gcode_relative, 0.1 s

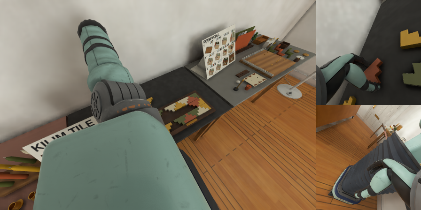R 253 -232 65, 0 0 -100, -98 22 0, 65, tips 13 1 105, 18 78 105, 3 78 105. L 45 611 17, 0 0 -100, -54 -84 0, 48, tips 13 -7 105, 18 -68 105, 3 -69 105. Base. Head 66 54. Camera 49 68 635, 19 54 -82, 91 -41 -5

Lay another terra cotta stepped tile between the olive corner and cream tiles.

T1 G91 G1 X0.0 Y0.0 Z0.0 A0.0 B0.0 C0.0 S64.5
T2 G91 G1 X0.8 Y-0.8 Z4.9 A0.0 B0.0 C-1.3 S32.5
T2 M100 (thumb) 0.6 -3.1 -2.1
T2 M100 (index) 0.0 2.8 -1.3
T2 M100 (middle) 0.0 2.5 -0.6
